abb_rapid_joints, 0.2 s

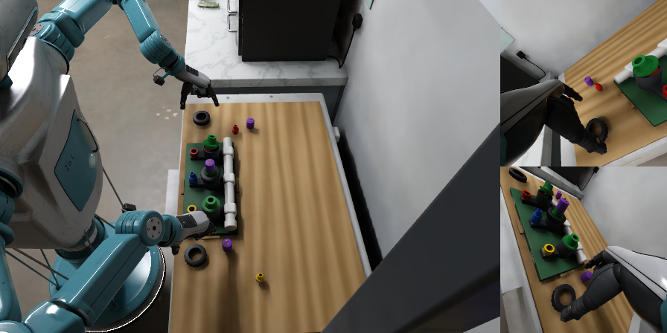R joints 115 65 -118 132 -122 47 -131, 442 -203 90, 0 0 -100, 86 51 0, 63, tips 15 -7 124, 15 100 125, 6 44 73. L joints 118 70 -119 137 50 -65 86, 441 257 100, -1 -10 -99, -99 -11 2, 63, tips 15 5 125, 16 -102 125, 6 -43 73. Torso joints 278. Base. Camera 526 -589 900, 6 60 -80, 100 -6 3
T_ROB_R: MoveAbsJ [115.2,64.8,-118.3,131.7,-121.6,47.3,-131.0], vmax, fine, tool0;
T_ROB_R: g_MoveTo 63.5;
T_ROB_R: Set_thumb [14.7,-6.6,124.4];
T_ROB_R: Set_index [14.9,100.2,125.5];
T_ROB_R: Set_middle [6.4,43.7,73.2];
T_ROB_L: MoveAbsJ [117.8,69.9,-119.2,136.6,50.3,-64.9,86.0], vmax, fine, tool0;
T_ROB_L: g_MoveTo 63.4;
T_ROB_L: Set_thumb [15.5,5.5,124.6];
T_ROB_L: Set_index [15.6,-102.4,124.7];
T_ROB_L: Set_middle [6.1,-43.4,73.3];
Set_torso [278.0];
Set_base [0.0,0.0,0.0];

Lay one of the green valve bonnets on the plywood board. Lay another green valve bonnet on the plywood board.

T_ROB_R: MoveAbsJ [118.6,59.5,-115.1,130.9,-116.7,50.5,-128.4], vmax, fine, tool0;
T_ROB_R: g_MoveTo 63.1;
T_ROB_R: Set_thumb [14.8,-6.5,124.4];
T_ROB_R: Set_index [15.0,100.1,125.7];
T_ROB_R: Set_middle [6.4,43.7,74.2];
T_ROB_L: MoveAbsJ [121.0,68.7,-116.9,133.2,60.2,-57.3,77.0], vmax, fine, tool0;
T_ROB_L: g_MoveTo 63.5;
T_ROB_L: Set_thumb [15.5,6.0,124.9];
T_ROB_L: Set_index [15.7,-101.0,125.2];
T_ROB_L: Set_middle [6.1,-43.7,74.4];
Set_base [0.0,0.1,0.0];
